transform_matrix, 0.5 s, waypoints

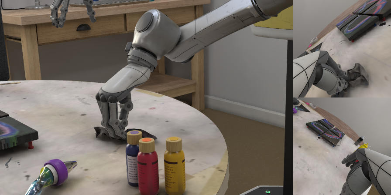R 548 -439 213, 0 0 -100, 100 0 0, 104, tips 9 -10 133, 25 112 135, 7 113 135, -11 113 131. L 744 33 21, 0 0 -100, -100 -4 0, 0, tips 17 -43 134, 26 -56 136, 5 -53 136, -11 -52 131. Camera 1280 832 357, -59 -76 -26, -78 62 -5
right matrix: -0.001 1.000 -0.002 0.548 1.000 0.001 0.001 -0.439 0.001 -0.002 -1.000 0.213; gripper: 0.104; thumb: 0.009 -0.010 0.133; index: 0.025 0.112 0.135; middle: 0.007 0.113 0.135; ring: -0.011 0.113 0.131
left matrix: 0.039 -0.999 0.001 0.744 -0.999 -0.039 0.001 0.033 -0.001 -0.001 -1.000 0.021; gripper: 0.000; thumb: 0.017 -0.043 0.134; index: 0.026 -0.056 0.136; middle: 0.005 -0.053 0.136; ring: -0.011 -0.052 0.131

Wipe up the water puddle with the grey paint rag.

right matrix: -0.001 1.000 -0.001 0.548 1.000 0.001 0.000 -0.439 0.000 -0.001 -1.000 0.213
left thumb: 0.020 -0.069 0.123; index: 0.021 -0.038 0.129; middle: 0.005 -0.044 0.131
